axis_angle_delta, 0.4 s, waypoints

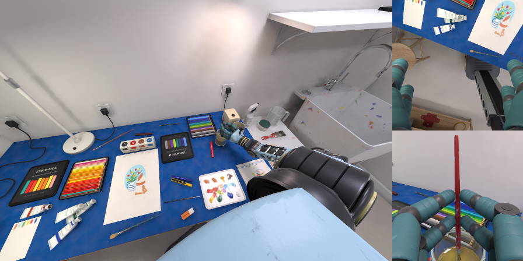R 473 -484 147, 99 14 0, 14 -99 0, 3, tips 19 -10 131, 19 9 131, -19 10 131, -19 -10 131. L 466 327 524, 0 0 -100, 0 -100 0, 112, tips 19 66 131, 19 -66 131, -19 -66 131, -19 66 131. Base. Head -34 49. Camera 117 -45 732, 54 -37 -75, -56 -83 0

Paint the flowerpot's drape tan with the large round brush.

right position: -1.4 1.5 -0.1; rotation: -0.87 0.50 0.00 0.1; gripper: 0.0; thumb: 0.0 0.3 -0.1; index: 0.0 -0.5 -0.2; middle: 0.0 -0.4 -0.1; ring: 0.0 0.5 -0.1
left position: 0.0 0.0 0.0; rotation: -0.49 -0.87 -0.02 0.1
base: 0.0 0.0 0.0
